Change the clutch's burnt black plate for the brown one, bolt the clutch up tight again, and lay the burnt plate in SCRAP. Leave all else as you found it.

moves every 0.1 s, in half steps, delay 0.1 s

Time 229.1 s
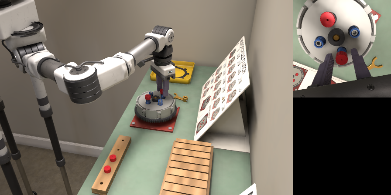C531 R511642496500600501451499587035e454591427

R500500500500494500500
hold
hold
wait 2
R498498502500550500500
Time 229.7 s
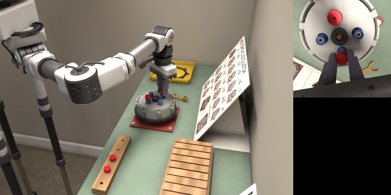C531 R511642496500600500444500583020e454591427

R498498502500598500500
R498498502500616500500e500496500
R498498502500618500500
R498498500500620500500
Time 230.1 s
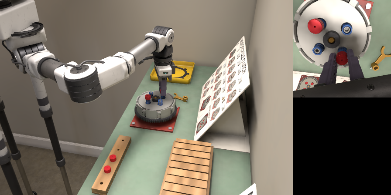C531 R512642496500600500498500600020e454590427

R498498500500620500500
R498498502500618500500
R498498502500618500500
R498498502500620500500
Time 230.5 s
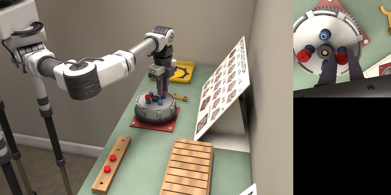C531 R512642496500600500577500564020e453588427

R498498502500620500500
R498498502500618500500
R498498502500618500500e498488500
R496498503500620500500
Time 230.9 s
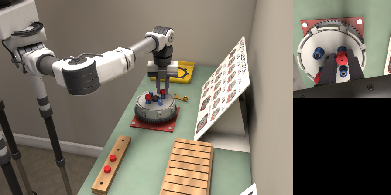C531 R512642496500600500598500480020e453584427

R496498501500620500500
R496498501500618500500
R496496501500618500500
R496496501500618500500
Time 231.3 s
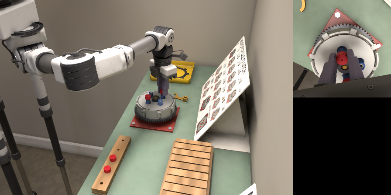C531 R512642496500600500546500411020e453581427

R496496503500620500500e499482504
R496496503500620500500
R496496501500618500500
R496496501500618500500
